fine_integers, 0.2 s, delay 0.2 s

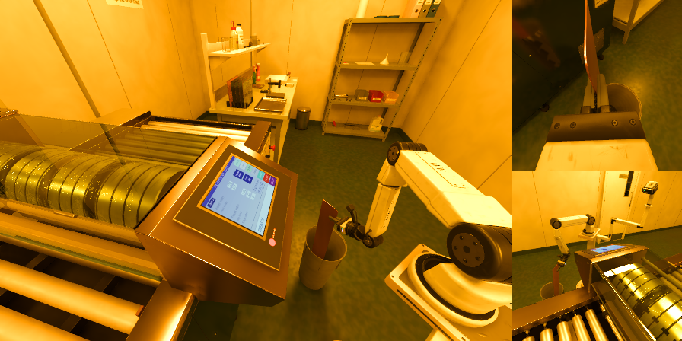R 470 -164 757, 93 -3 -35, 0 -100 9, 1. Camera 184 435 1461, 68 -41 -60, -52 -85 0
47023,-16412,75729,25238,766,17390,132

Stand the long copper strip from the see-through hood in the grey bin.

47083,-15042,65962,25136,960,17215,29
